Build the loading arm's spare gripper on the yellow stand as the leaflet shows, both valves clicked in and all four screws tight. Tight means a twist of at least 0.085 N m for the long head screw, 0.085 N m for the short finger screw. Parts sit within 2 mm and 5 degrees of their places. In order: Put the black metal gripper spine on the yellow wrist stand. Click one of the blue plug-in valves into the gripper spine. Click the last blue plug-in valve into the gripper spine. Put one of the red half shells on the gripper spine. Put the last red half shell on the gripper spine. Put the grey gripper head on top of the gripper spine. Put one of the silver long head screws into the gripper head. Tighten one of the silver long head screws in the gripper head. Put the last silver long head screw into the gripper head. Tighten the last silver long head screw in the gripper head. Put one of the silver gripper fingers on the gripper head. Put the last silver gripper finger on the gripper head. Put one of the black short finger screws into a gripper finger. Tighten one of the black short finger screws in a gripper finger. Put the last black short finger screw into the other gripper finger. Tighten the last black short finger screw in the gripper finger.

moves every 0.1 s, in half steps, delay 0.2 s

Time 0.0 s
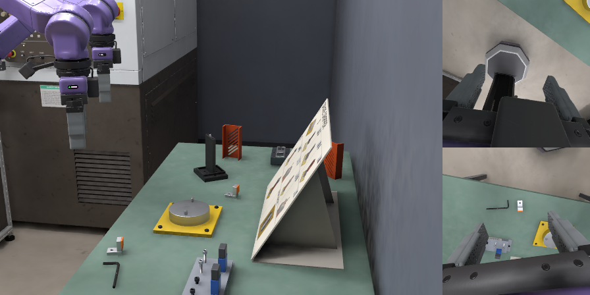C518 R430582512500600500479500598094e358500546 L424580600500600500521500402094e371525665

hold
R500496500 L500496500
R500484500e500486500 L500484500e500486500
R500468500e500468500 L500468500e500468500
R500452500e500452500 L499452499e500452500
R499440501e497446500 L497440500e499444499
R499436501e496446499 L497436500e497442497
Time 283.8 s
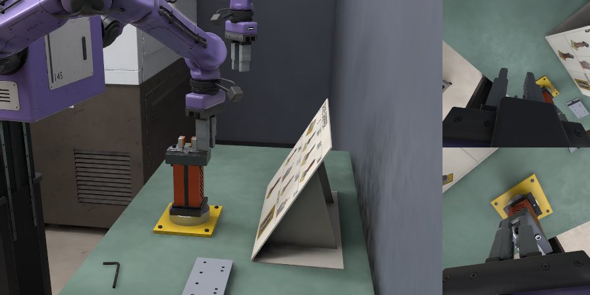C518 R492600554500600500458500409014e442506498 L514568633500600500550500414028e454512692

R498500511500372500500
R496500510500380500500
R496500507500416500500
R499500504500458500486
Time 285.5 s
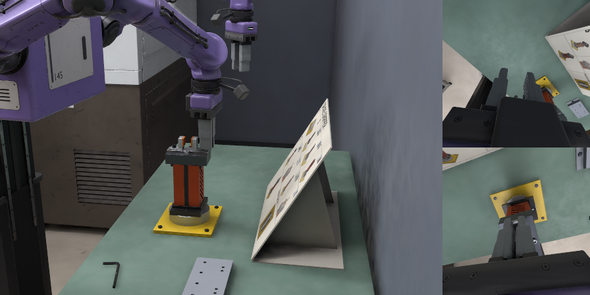C518 R492600554500600500465500406008e442506498 L514568633500600500550500414028e454512692

R497498497499544501510
R499498499500512500505
R500500500500502500500
hold
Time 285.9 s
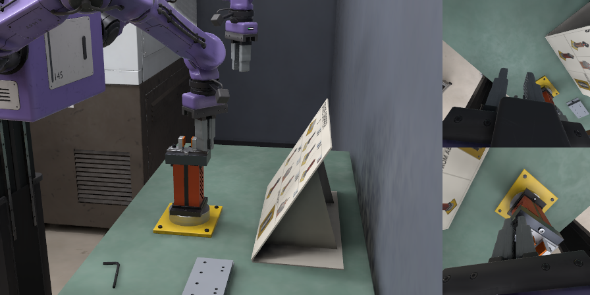C518 R491600553500600500421500439013e442505498 L514568633500600500550500414028e454512692

R500500500500492500500
R503500503500458500500
R503500506500416500500
R505500510500386500500
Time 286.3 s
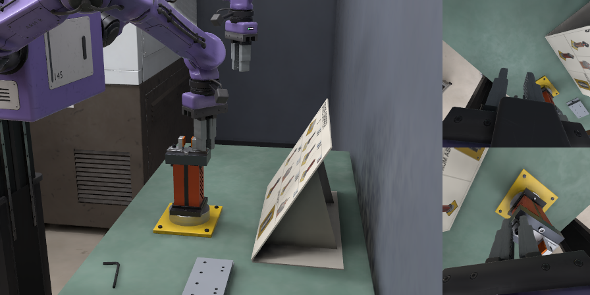C518 R491600553500600500421500439013e442505498 L514568633500600500550500414028e454512692

R505500510500376500500
R503500511500374500500e506508505
R501500511500374500500
R498500511500374500500
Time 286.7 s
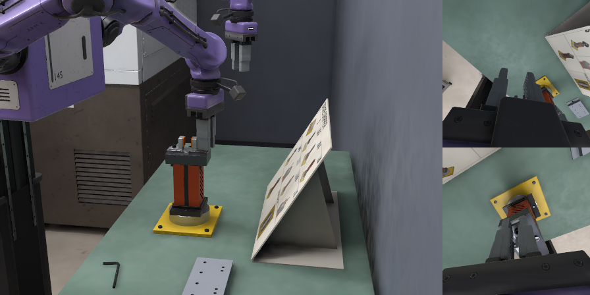C518 R492600554500600500467500406013e442507498 L514568633500600500550500414028e454512692

R496500510500380500500
R496500507500416500500
R499500504500456500487
hold
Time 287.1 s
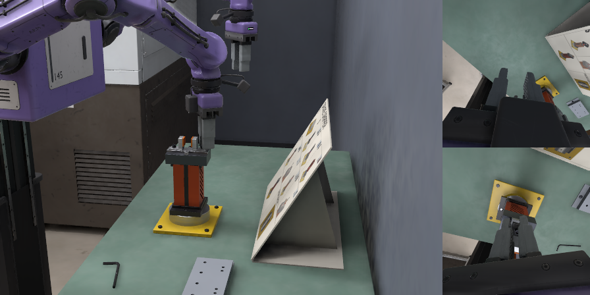C518 R492600556500600500541500409013e443508498 L514568633500600500550500414028e454512692

hold
hold
R500500500500508500500
R501500496500544500500
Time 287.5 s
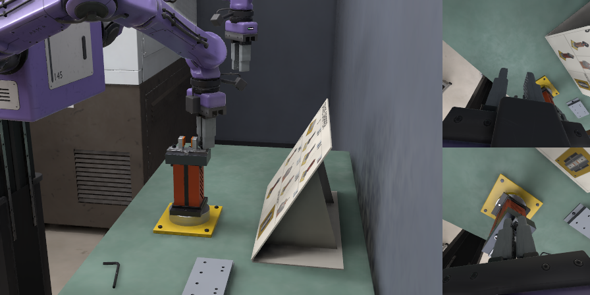C518 R492600556500600500558500418009e444509498 L514568633500600500550500414028e454512692

R504500493500584500500
R502500489500614500500e496490502
R501500487500624500500e493488502
R498500487500626500500e493486502
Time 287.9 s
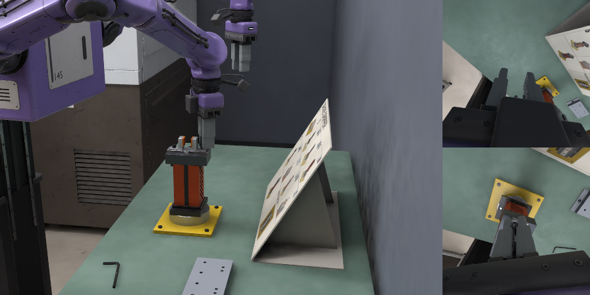C518 R492600556500600500530500405009e443509498 L514568633500600500550500414028e454512692

R497500489500626500500
R494500489500626500500
R492500490500618500500
R494500495500584500500
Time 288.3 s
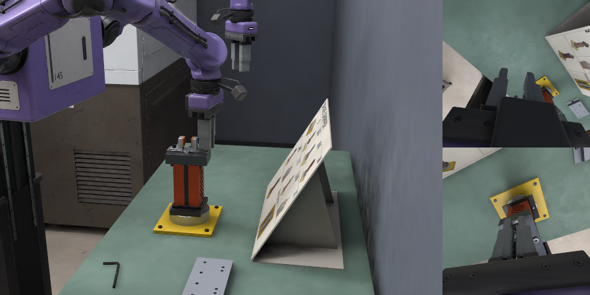C518 R492600554500600500456500410009e442506498 L514568633500600500550500414028e454512692

R497500497499544501510
R499498499499514501505
R500498500500496500500
R503500503500456500500
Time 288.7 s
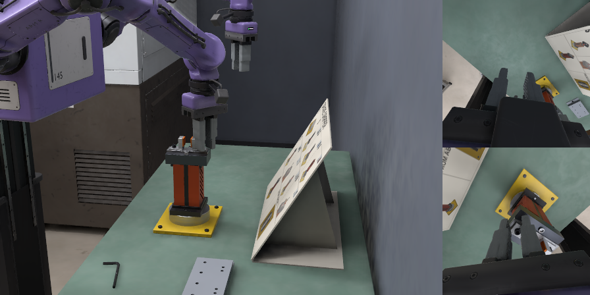C518 R491600553500600500420500440017e441505498 L514568633500600500550500414028e454512692

R505500507500416500500
R506500508500386500500
R505500510500376500500e504508504
R503500511500374500500e504506504
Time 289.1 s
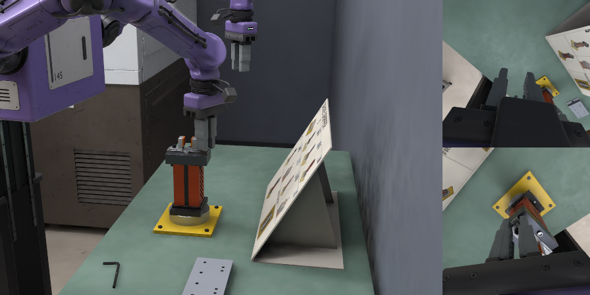C518 R492600553500600500442500419014e442506498 L514568633500600500550500414028e454512692

R499500513500372500500e504506504
R498500511500372500500e504508501
R496500510500380500500
R497500506500416500500
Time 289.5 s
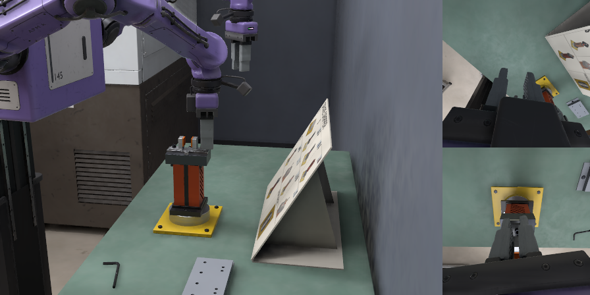C518 R492600555500600500514500401014e443507498 L514568633500600500550500414028e454512692

R499500504500458500486
hold
hold
hold
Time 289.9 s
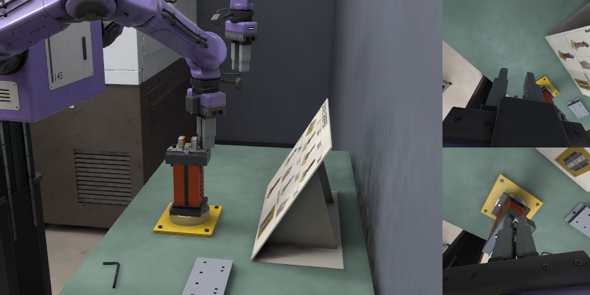C518 R492600556500600499557500418009e443508498 L514568633500600500550500414028e454512692

R500500500500506500500
R501500496500542500500
R503500494500584500500
R502500489500614500500
R501500487500624500500
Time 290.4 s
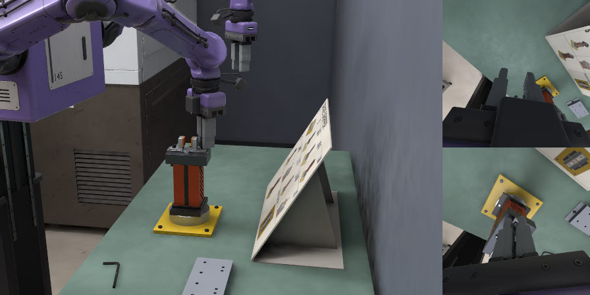C518 R492600556500600500552500415008e443508498 L514568632500600500550500414028e454512692

R498500487500626500500e494486500
R497500489500626500500
R494500489500626500500
R492500490500620500500
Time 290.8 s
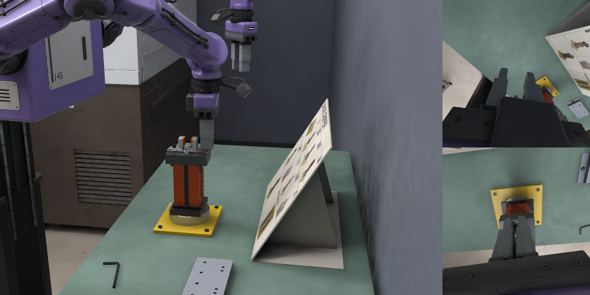C518 R492600554500600500483500401008e443508498 L514568633500600500550500414028e454512692

R494500495500584500500
R497500497499544501510
R499500499499514501505
hold
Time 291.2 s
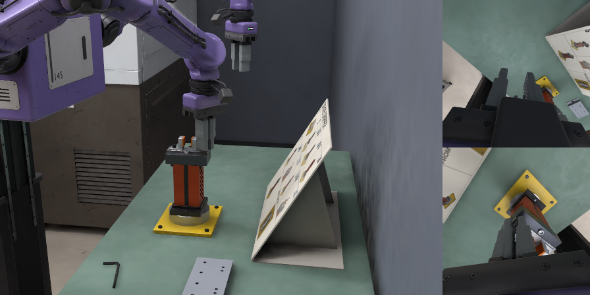C518 R491600553500600500424500435008e442505498 L514568633500600500550500414028e454512692

hold
hold
R500498500
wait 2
R503500503500456500500
R505500507501414499500
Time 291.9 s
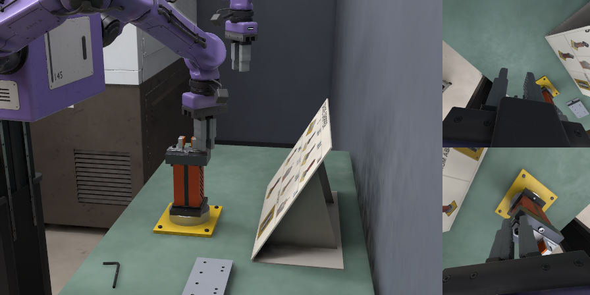C518 R491600553499600500420499440013e442505498 L514568633500600500550500414028e454512692

R506500508501382499500
R505500510500376500500e504508504
R503500511500374500500e505506507
R499500513500372500500
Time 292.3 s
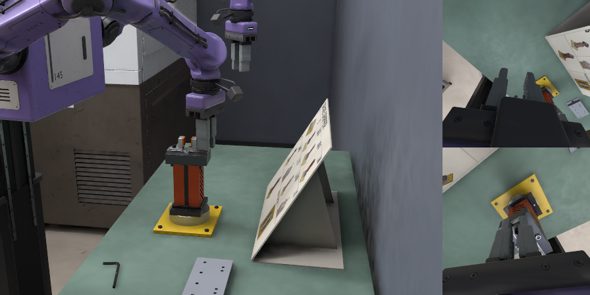C518 R492600554500600500458500409013e442507497 L514568633500600500550500414028e454512692

R496500513500372500500
R496500510500380500500
R497500506500416500500
R499500504500456500487
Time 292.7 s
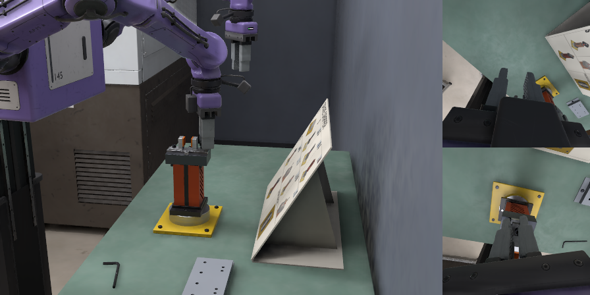C518 R492600556500600500533500406013e443508498 L514568633500600500550500414028e454512692

hold
hold
R500500500
R500500500500508500500
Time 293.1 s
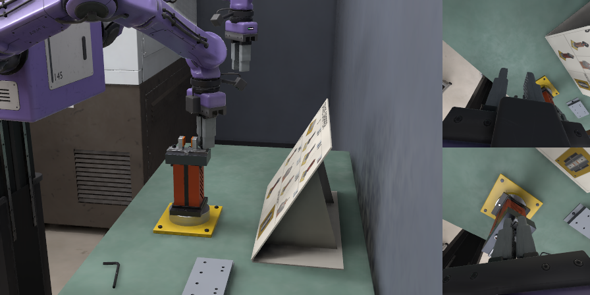C518 R492600556500600500558500419009e443509498 L514568632500600500550500414028e454512692

R501500496500544500500
R502500491500584500500
R502500489500614500500e496492499
R501500487500624500500e494488500
R498500487500626500500e493486502
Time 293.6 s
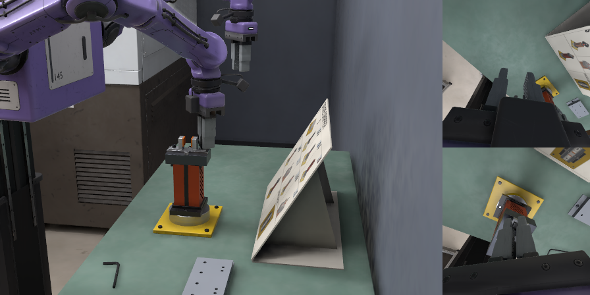C518 R492600556500600500539500408009e443509498 L514568633500600500550500414028e454512692

R497500489500626500500
R494500489500626500500
R492500490500620500500
R494500495500584500500
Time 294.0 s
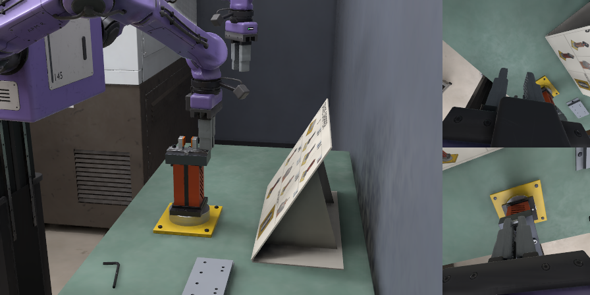C518 R492600554500600500465500406009e442507498 L514568633500600500550500414028e454512692

R497500497499544501510
R499500499499514501505
hold
hold
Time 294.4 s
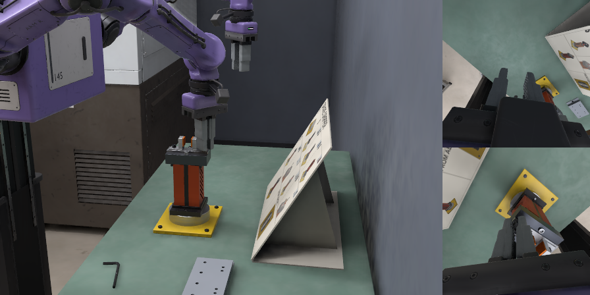C518 R491600553500600500421500439011e441505498 L514568633500600500550500414028e454512692

R500498500500492500500
R503498503500456500500
R505500507500416500500
R506500508500386500500
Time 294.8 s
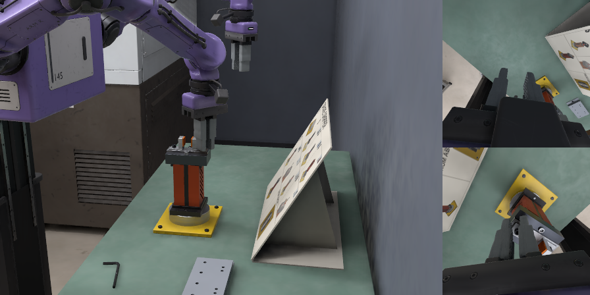C518 R491600553500600500421500439014e442505498 L514568633500600500550500414028e454512692

R506500511500376500500e506508503
R503500511500374500500e504506504
R499500513500374500500e504506504
R498500511500374500500e503508500
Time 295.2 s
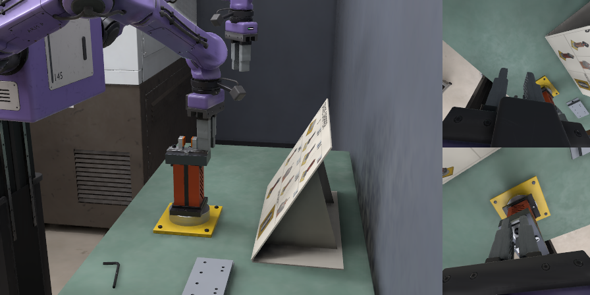C518 R492600554500600500467500406014e442507498 L514568633500600500550500414028e454512692

R496500510501380499500e504508498
R497500506501416501500
R497500503501456501486
hold
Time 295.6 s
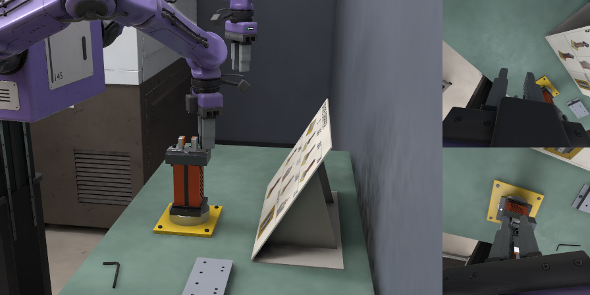C518 R492600556500600499541499409014e443508498 L514568633500600500550500414028e454512692

hold
hold
R500500500500508500500
R501500496500544500500
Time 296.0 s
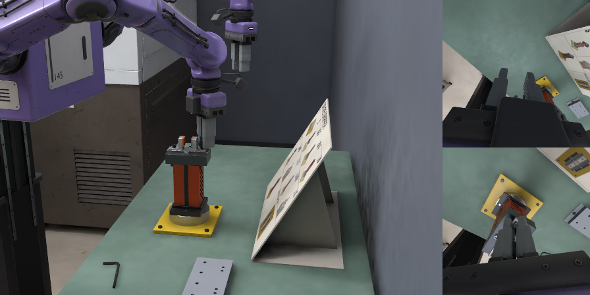C518 R492600556500600500558500418009e443509498 L514568633500600500550500414028e454512692

R504500493500584500500
R504500490500614500500
R502500489499624499500
R499500489499626499500e493486502
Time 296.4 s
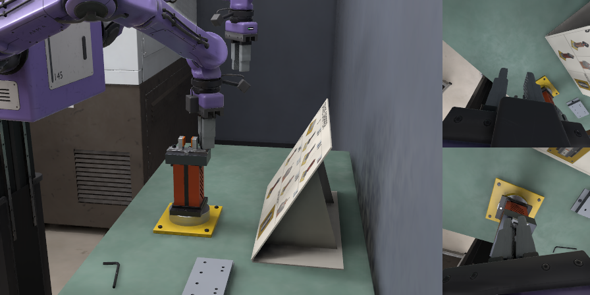C518 R492600556499600500530500405009e443509498 L514568633500600500550500414028e454512692

R497500489499626499500e492482503
R494500489500626500500e492482503
R492500490500618500500
R495500493499584501500
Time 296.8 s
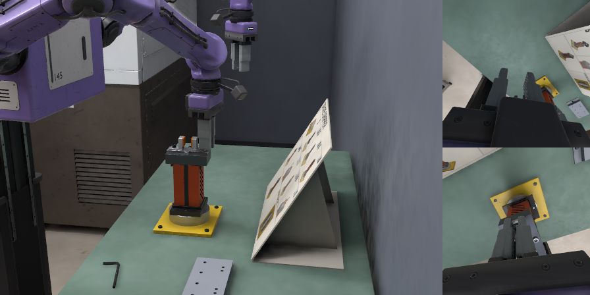C518 R492600554500600500456500410009e442507498 L514568632500600500550500414028e454512692

R497500497499544501510
R499500499499514501505
R499500499500502500500
hold
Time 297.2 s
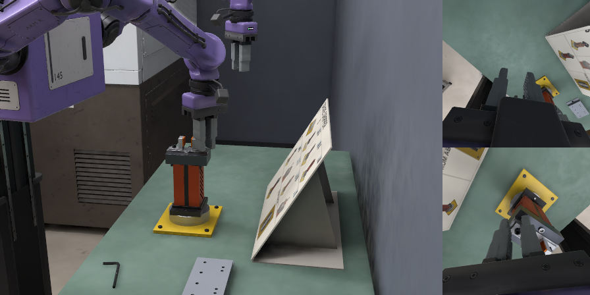C518 R491600553500600500420500440015e441505498 L514568633500600500550500414028e454512692

R500500500500492500500
R503500503500456500500
R505500507500416500500
R506500508500386500500
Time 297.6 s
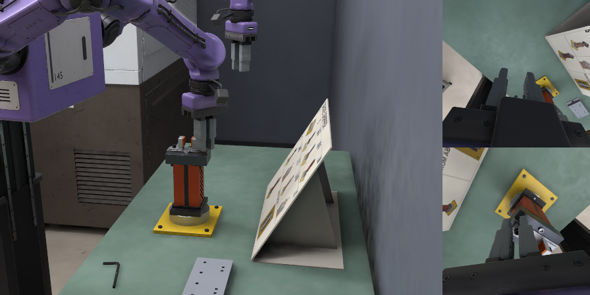C518 R491600553500600500422500438014e441505498 L514568633500600500550500414028e454512692

R506500511500376500500
R503500511500374500500
R499500513500374500500
R498498511500374500500e503504503
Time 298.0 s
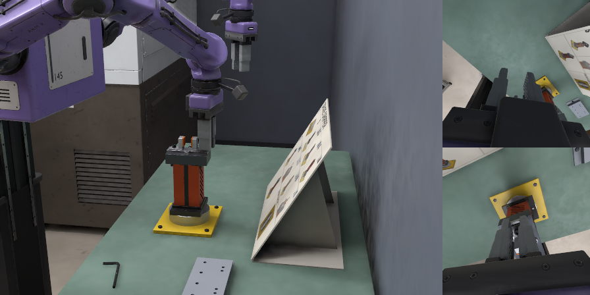C518 R492600554500600500476500403014e442507498 L514568633500600500550500414028e454512692

R496500510500380500500e503504503
R498500509500416500500e501502501
R499500504500456500486e500502500
hold
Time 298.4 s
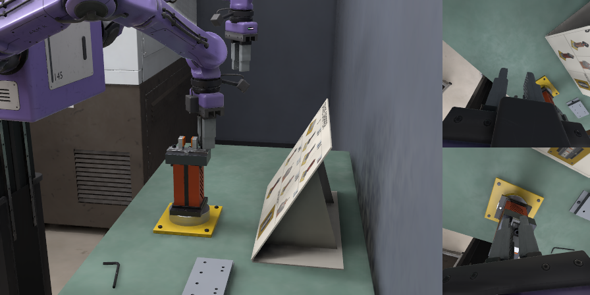C518 R492600556500600499548500412014e443508498 L514568633500600500550500414028e454512692

hold
hold
R499500499500508500500
R501500496500544500500
R502500491500584500500
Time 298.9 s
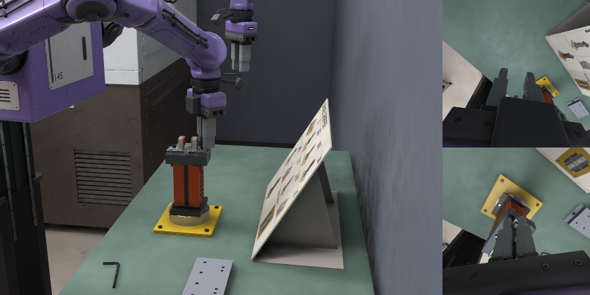C518 R492600557500600499558500418009e443509498 L514568633500600500550500414028e454512692

R502500489500614500500
R501500487500624500500e496490499
R498500487500626500500e494486500
R495500487500626500500e493484502
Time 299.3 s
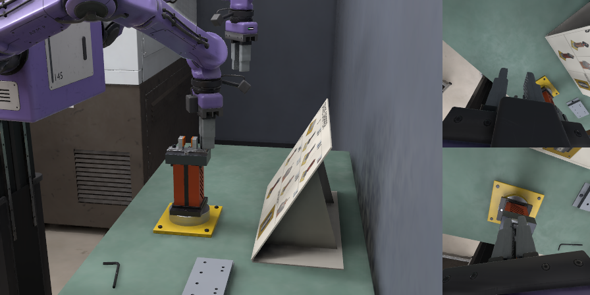C518 R492600556500600500521500402009e443509498 L514568633500600500550500414028e454512692

R494500489500626500500
R492500490500620500500
R493500493500584500500
R496498496499544501510
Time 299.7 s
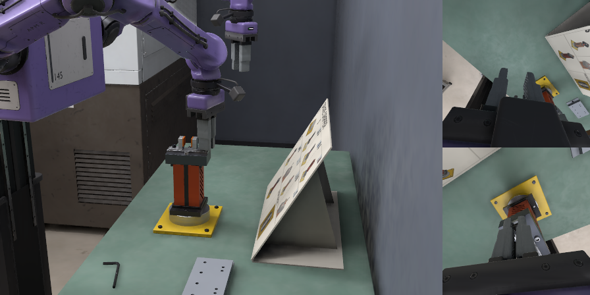C518 R492600553500600500448500415009e442506498 L514568633500600500550500414028e454512692

R499498499499512501505
hold
R500500500
hold
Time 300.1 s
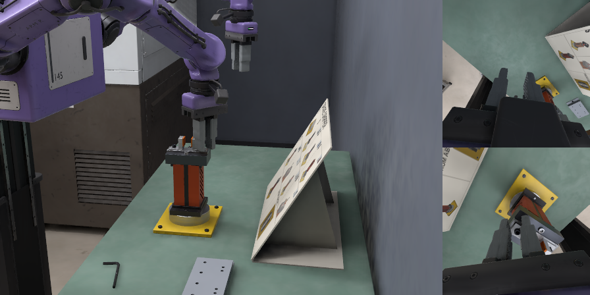C518 R491600553500600500420500440013e441505498 L514568633500600500550500414028e454512692

hold
R503500503500458500500
R505500507500416500500
R506500511500384500500
R506500511500374500500
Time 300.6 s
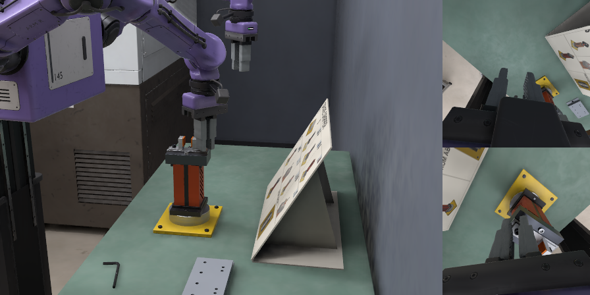C518 R491600553500600500424499436014e442505498 L514568633500600500550500414028e454512692

R503500511500372500500
R501500511500372500500e503506503
R498500511503374500500e503504503
R495500512501380501500
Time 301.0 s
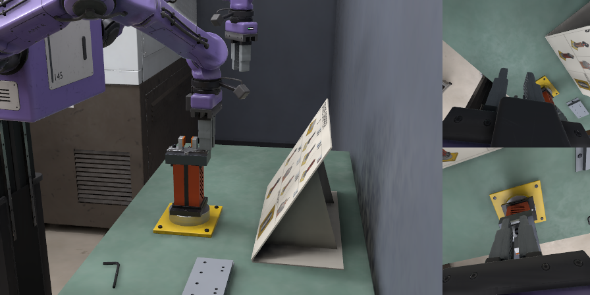C518 R492600555500600499486499401014e443508498 L514568633500600500550500414028e454512692

R496500507500416500500
R497500503500456500486
hold
R500500500
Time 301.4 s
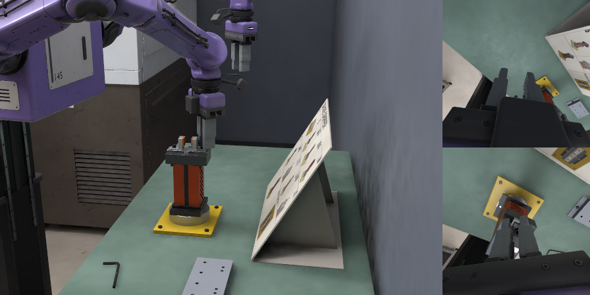C518 R492600556500600500553500415014e443509499 L514568633500600500550500414028e454512692

hold
R500500500500508500500
R501500496500544500500
R502500491500584500500
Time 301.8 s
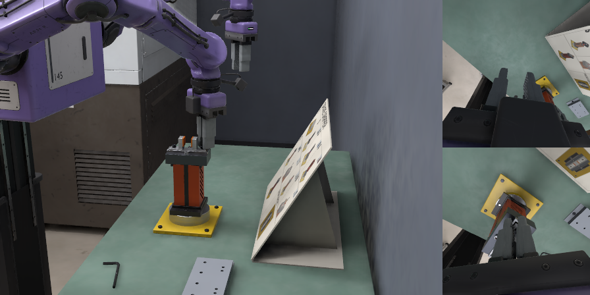C518 R492600557500600500558500418009e443509498 L514568633500600500550500414028e454512692

R502500489500614500500
R501500487500624500500
R498500487500626500500
R497500489500626500500e493484502
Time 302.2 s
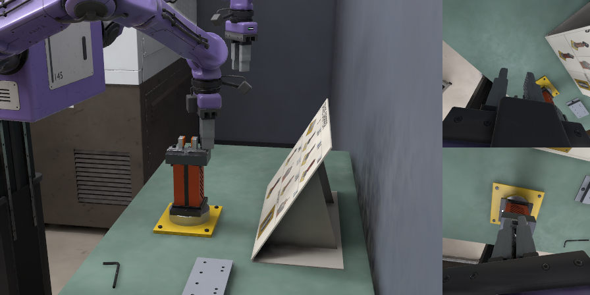C518 R492600555500600500512500401009e443508498 L514568633500600500550500414028e454512692

R494500489499626499500
R492500490497620500500
R493500493499584501500
R496500496499544501510
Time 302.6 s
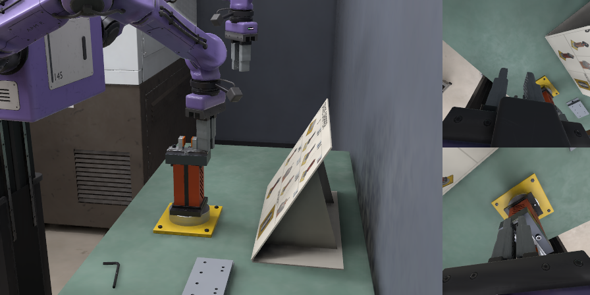C518 R492600553500600500440501420009e442506498 L514568633500600500550500414028e454512692

R499500499500514500505
R499500499500502500500
hold
hold
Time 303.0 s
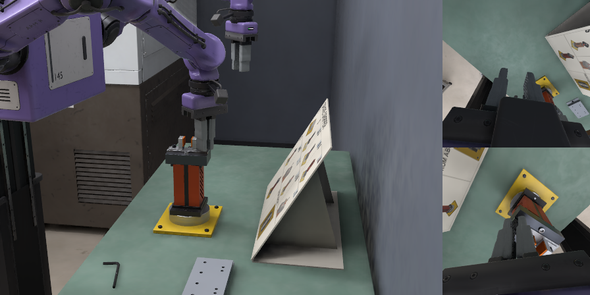C518 R491600553500600500420500440009e442505498 L514568633500600500550500414028e454512692

hold
R499498501500492500500
R502498504500458500500
R505500507500416500500
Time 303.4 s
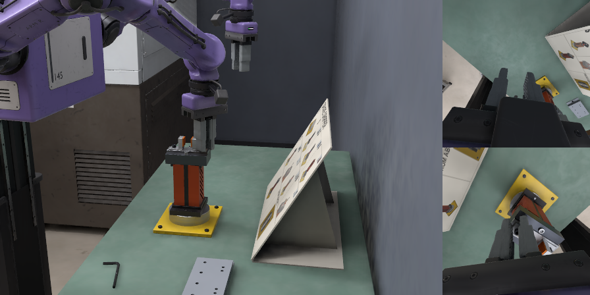C518 R491600553500600500420500440014e442505498 L514568633500600500550500414028e454512692

R508500510500386500500
R508500510500376500500
R503500511500374500500
R501500511500374500500
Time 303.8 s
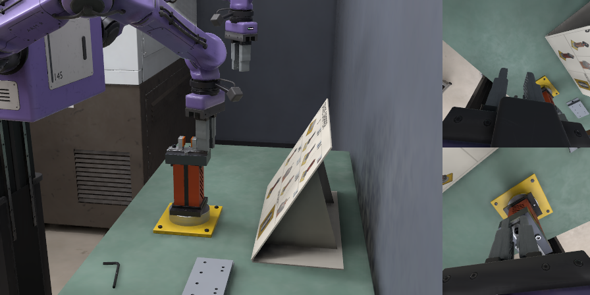C518 R492600554500600500458500409014e442507497 L514568633500600500550500414028e454512692

R498500511500374500500e503504506
R495500512500380500500
R496500507500416500500
R499500504500456500486
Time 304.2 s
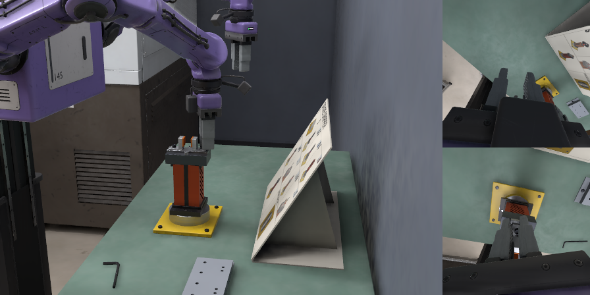C518 R492600556500600500532500405014e443509498 L514568633500600500550500414028e454512692

hold
hold
hold
R500500500500508500500
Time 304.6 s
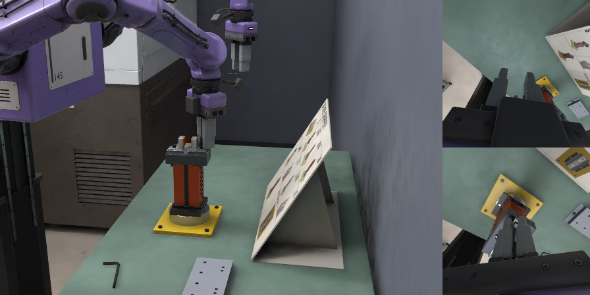C518 R492600557500600500558500418008e444509498 L514568632500600500550500414028e454512692

R501500496500544500500
R502500491500584500500
R502500489500614500500
R501500487500624500500
R498498487500626500500e494486500
